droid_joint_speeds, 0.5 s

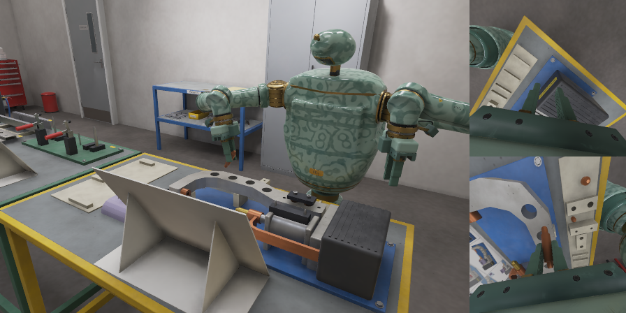R joints 87 52 -68 110 129 -108 -3, 478 -199 159, 3 28 -96, -100 -6 -5, 17. L joints 105 65 -80 118 145 -128 40, 423 300 204, 0 0 -100, 87 50 0, 30. Torso joints 284. Base. Camera 1274 388 545, -76 -54 -36, -59 81 2

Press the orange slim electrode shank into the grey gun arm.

[0.44, -0.92, -0.69, -0.93, -0.24, -0.76, 0.43, 1.00, 0.00, 0.00, 0.00, 0.00, 0.00, 0.00, 0.00, 0.72, 0.000, 0.000, 0.000, 0.000]
